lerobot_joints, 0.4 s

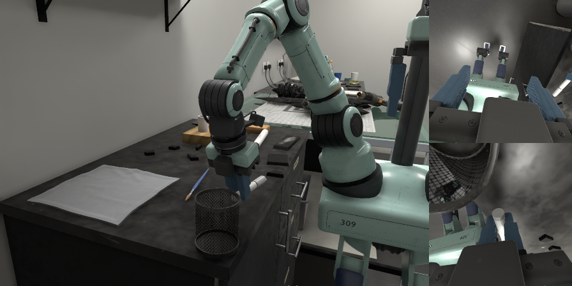R joints 23 7 3 110 -21 70 1, 222 -344 57, -34 7 -94, -19 -98 0, 16. L joints -47 20 0 77 -19 92 47, 295 -36 271, 0 0 -100, 0 -100 0, 94. Torso joints 294. Camera 829 -145 355, -88 -38 -29, -39 92 1
{"right_j1.pos": 22.6, "right_j2.pos": 6.8, "right_j3.pos": 2.9, "right_j4.pos": 110.5, "right_j5.pos": -20.5, "right_j6.pos": 70.5, "right_j7.pos": 1.5, "right_grip.pos": 17, "left_j1.pos": -47.3, "left_j2.pos": 20.3, "left_j3.pos": 0.4, "left_j4.pos": 77.0, "left_j5.pos": -19.3, "left_j6.pos": 92.4, "left_j7.pos": 47.1, "left_grip.pos": 100, "t1.pos": 294.0}

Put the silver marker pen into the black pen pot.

{"right_j1.pos": 20.6, "right_j2.pos": -9.2, "right_j3.pos": 3.9, "right_j4.pos": 111.5, "right_j5.pos": -16.5, "right_j6.pos": 62.7, "right_j7.pos": -3.6, "right_grip.pos": 0, "left_j1.pos": -47.3, "left_j2.pos": 20.2, "left_j3.pos": 0.4, "left_j4.pos": 77.0, "left_j5.pos": -19.3, "left_j6.pos": 92.4, "left_j7.pos": 47.1, "left_grip.pos": 100, "t1.pos": 294.0}
